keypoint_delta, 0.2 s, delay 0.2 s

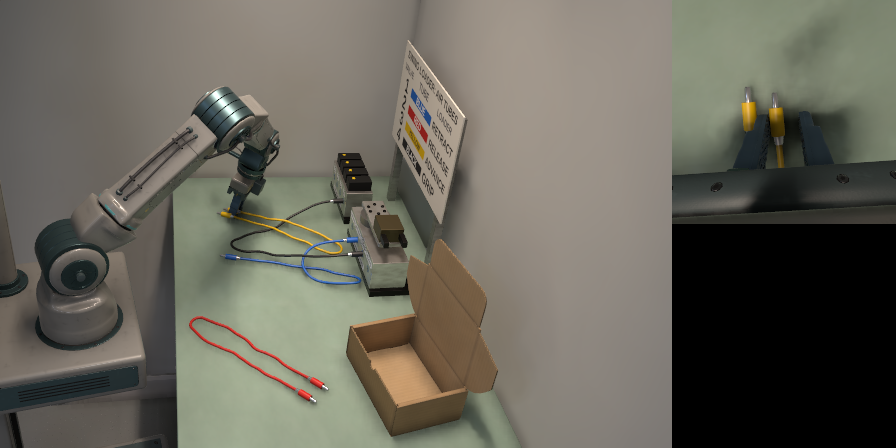R -149 1038 1567, -25 96 8, 30 0 95, 27. Base. Camera 1913, 6 56 83, 99 -10 0

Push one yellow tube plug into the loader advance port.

R498502495508500525491500473 B500500500
